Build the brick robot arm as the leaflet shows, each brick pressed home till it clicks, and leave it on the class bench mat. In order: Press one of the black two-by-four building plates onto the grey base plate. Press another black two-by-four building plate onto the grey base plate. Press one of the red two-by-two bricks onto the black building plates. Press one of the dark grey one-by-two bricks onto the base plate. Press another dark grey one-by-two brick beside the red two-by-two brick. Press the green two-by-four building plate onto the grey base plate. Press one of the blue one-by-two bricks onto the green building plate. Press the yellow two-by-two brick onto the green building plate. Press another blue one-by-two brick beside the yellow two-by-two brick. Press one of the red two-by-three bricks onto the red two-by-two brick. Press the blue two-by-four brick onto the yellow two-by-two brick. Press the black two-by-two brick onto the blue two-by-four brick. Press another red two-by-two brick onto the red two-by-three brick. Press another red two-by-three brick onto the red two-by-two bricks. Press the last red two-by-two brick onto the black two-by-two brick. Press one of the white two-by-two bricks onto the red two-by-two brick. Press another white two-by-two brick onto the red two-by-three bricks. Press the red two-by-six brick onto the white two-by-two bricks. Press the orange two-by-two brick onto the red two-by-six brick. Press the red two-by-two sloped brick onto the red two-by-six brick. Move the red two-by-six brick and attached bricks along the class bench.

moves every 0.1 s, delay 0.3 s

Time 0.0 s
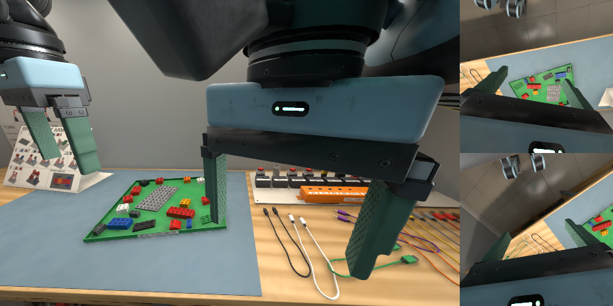C520 R513532276500600500410500543110e577512251 L442524301500600499410500543110e384490255 E526520

hold
R504501500e505498497
R510503500e512494492
R524508501e524492485
R538513502e536499481
R548516503e541510483
R551517503e541510479
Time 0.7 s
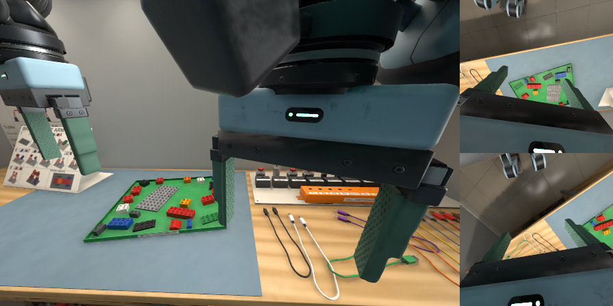C520 R519534276500600500410500543110e583510248 L442524301500600499410500543110e385490255 E526520

R551516502e539507475
R551516502
R552517502
R552518503e531513474
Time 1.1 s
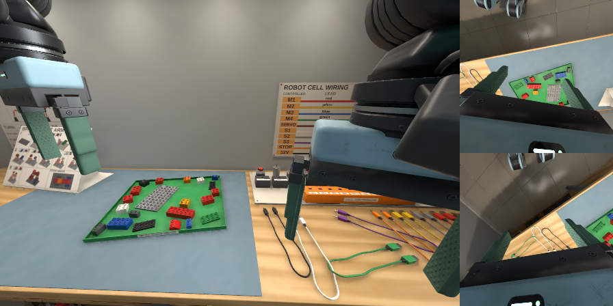C520 R540541277500600500410500543110e600513238 L442524301500600499410500543110e384490254 E526520

R551517503e527507471
R549515502e524511474
R540513502
R526509501
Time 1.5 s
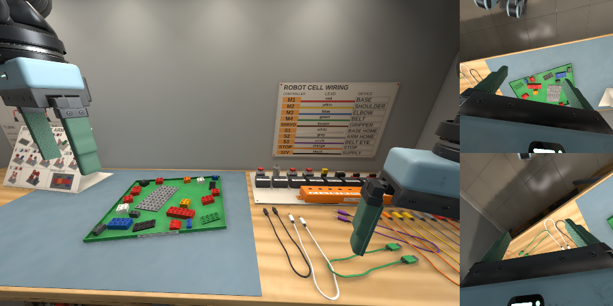C520 R562549278500600500410500543110e614520227 L442524301500600499410500543110e384490255 E526520

R513504501
hold
hold
hold
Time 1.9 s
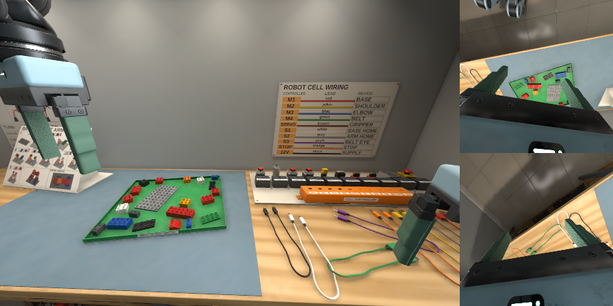C520 R575552278500600500410500543110e620524222 L442524301500600499410500543110e384490254 E526520

hold
R500500500 B501502502
B503506506
B505510510
B507514514
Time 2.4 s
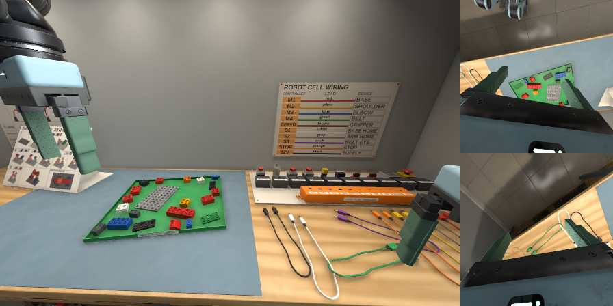C520 R575552278500600500410500543110e620524222 L442524301500600500410500543110e384490255 E526520

B508517517
B510520520
B511524524
B512527527
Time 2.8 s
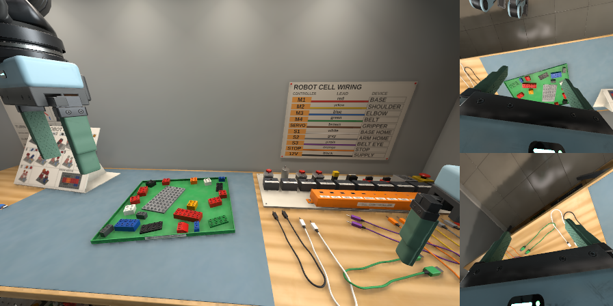C520 R575552278500600500410500543110e620524222 L442524301500600500410500543110e384490254 E526520

B514529530
B515532532
B516534534
B517536536
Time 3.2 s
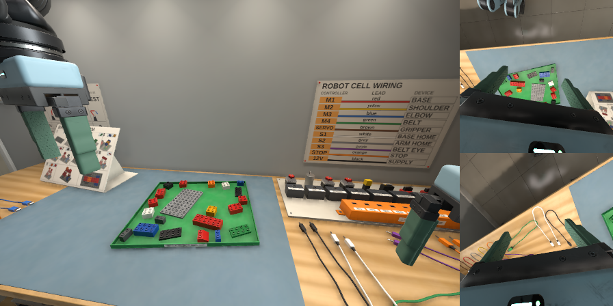C520 R575552278500600500410500543110e620524222 L442524301500600500410500543110e384490255 E526520

B517537538
B517538539
B518539539
B518539539
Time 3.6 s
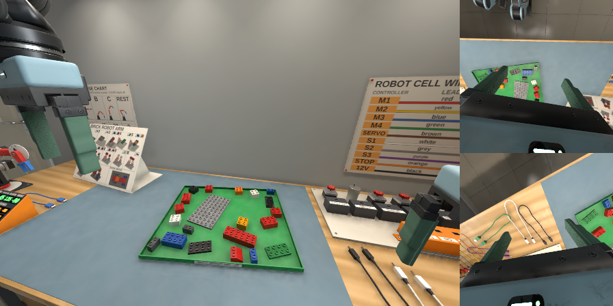C520 R575552278500600500410500543110e620524222 L442524301500600499410500543110e384490254 E526520

B518539539
B517539539
B517538538
B517536536
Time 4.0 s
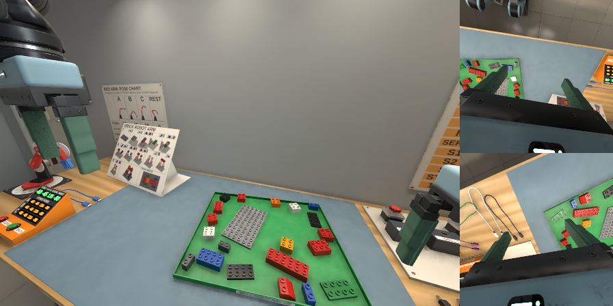C520 R575552278500600500410500543110e620524222 L442524301500600499410500543110e384490254 E526520

B516534534
B515532533
B514530531
B513528528
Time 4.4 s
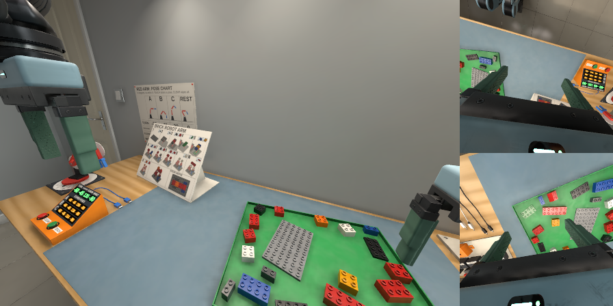C520 R575552278500600500410500543110e620524222 L442524301500600499410500543110e384490254 E526520

B512525525
B510521521
B508517518
B507514515
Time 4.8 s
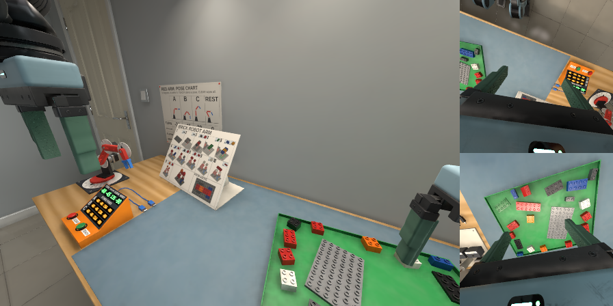C520 R575552278500600500410500543110e620524222 L442524301500600499410500543110e385490254 E526520

B506511511
B504507507
hold
hold
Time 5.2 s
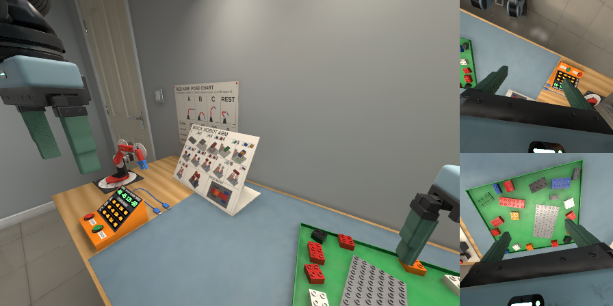C520 R575552278500600500410500543110e620524222 L442524301500600499410500543110e385490254 E526520

hold
hold
hold
E495505
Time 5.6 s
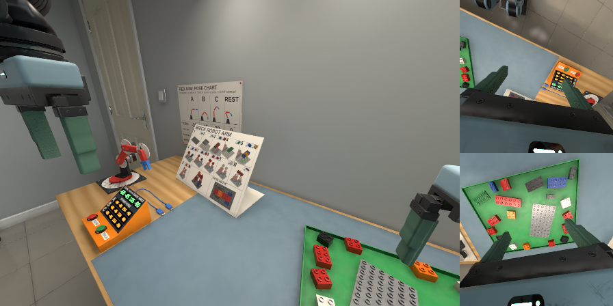C520 R575552278500600500410500543110e620524222 L442523301500600500410500543110e384490255 E526520

E473522
E442547
E413571
E400582
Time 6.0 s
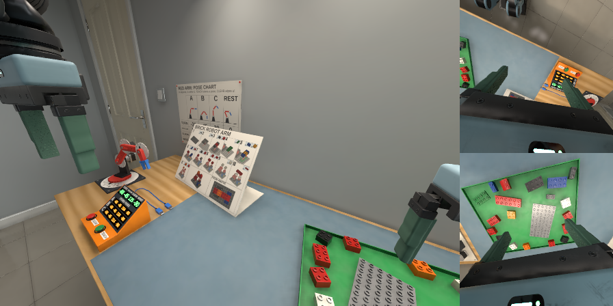C521 R573552281500600500409500541110e620523225 L440523299500600499409500541110e384489251 E524522

E408576
E435553
hold
hold
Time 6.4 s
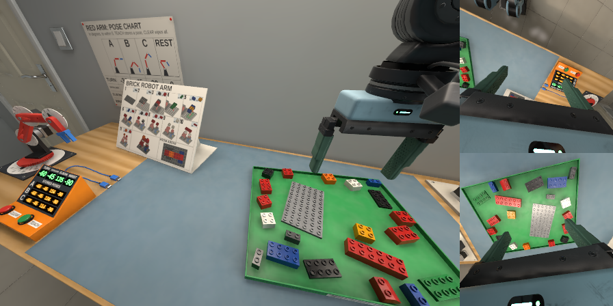C539 R547544305500600500400500503110e611516271 L417515272500600499400500503110e383481206 E502540

hold
hold
hold
hold
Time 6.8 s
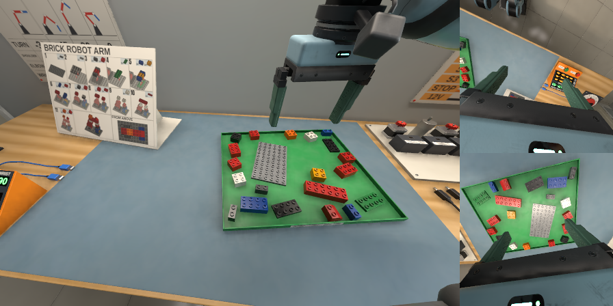C545 R538542311500600500400500491110e605513286 L412513262500600500400500491110e386479193 E495545

R500502497500499500460
R500506492500498500460
R499519482500496500460
R499533473500494500472
R499542468500492500500
R499545466500492500500
